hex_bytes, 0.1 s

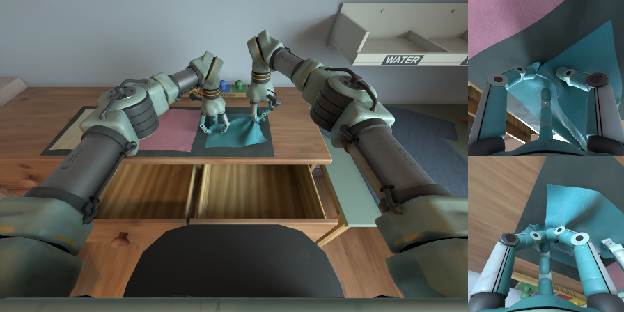R 94 443 556, 5 100 0, -100 5 2, 0, tips 0 -5 141, 7 3 143, -8 2 143. L -75 493 546, 0 100 -1, 0 1 100, 37, tips 0 27 146, 23 -13 145, -23 -13 145. Base. Head 0 50. Camera 1389, 0 77 63, 100 0 0

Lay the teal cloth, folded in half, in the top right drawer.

800800800800800800F778008008008008008008008008007F97FF806800800800E2B80078F7D877A8527C28898547C2800800800800800
